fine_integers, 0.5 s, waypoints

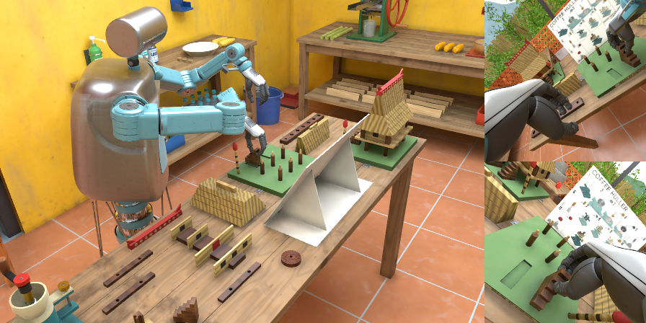R 493 21 845, 0 0 -100, 70 -72 0, 19, tips 15 29 124, 24 63 125, 7 63 126. L 548 294 937, 0 0 -100, -79 61 0, 27, tips 16 -26 124, 24 -68 126, 6 -68 125. Base. Camera 271 -1427 1641, 10 86 -50, 99 -14 -5
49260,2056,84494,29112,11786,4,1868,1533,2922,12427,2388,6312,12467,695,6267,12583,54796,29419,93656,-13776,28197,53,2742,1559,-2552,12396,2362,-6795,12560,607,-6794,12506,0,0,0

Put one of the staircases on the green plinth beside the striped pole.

49255,2050,84374,29046,11926,-271,430,1631,4821,11832,2276,5565,12226,562,5302,12140,54749,29425,93714,-13772,28220,55,2747,1577,-2610,12393,2361,-6800,12559,603,-6745,12503,43,58,-3
